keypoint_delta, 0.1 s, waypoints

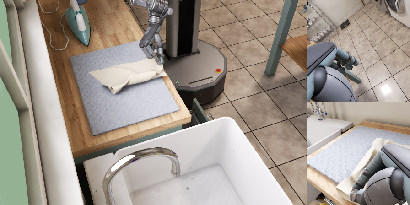R -2 957 1133, 39 78 -49, -78 0 -62, 0, tips 18 47 149, 20 63 150, 8 54 75, -12 51 67, -26 50 61. L 705 873 1315, 0 100 0, -34 0 94, 114, tips 18 13 147, 25 -124 148, 5 -124 149, -15 -125 145, -33 -123 122. Camera 1879, -2 73 68, 100 3 0

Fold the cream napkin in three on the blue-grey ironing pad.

R494518512510492494503492489t501512496i502489496m500499500r500500500l501499501 L499500500501501499501500499
